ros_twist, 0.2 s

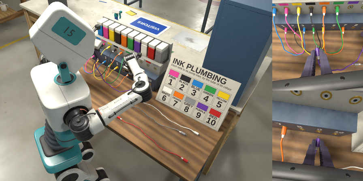R 541 94 60, 34 14 -93, 36 -93 0, 13. L 350 283 208, 33 19 -93, 51 -86 0, 13. Base. Camera -88 -870 1071, 39 62 -69, 86 -51 3

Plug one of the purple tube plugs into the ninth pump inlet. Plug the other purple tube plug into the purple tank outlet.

right_twist: {linear: {x: 0.022, y: 0.020, z: -0.009}, angular: {x: 0.00, y: 0.00, z: 0.00}}
right_gripper: {position: 0.000}
left_twist: {linear: {x: 0.000, y: 0.000, z: 0.000}, angular: {x: 0.00, y: 0.00, z: 0.00}}
left_gripper: {position: 0.000}
cmd_vel: {linear: {x: 0.000, y: 0.000}, angular: {z: 0.00}}
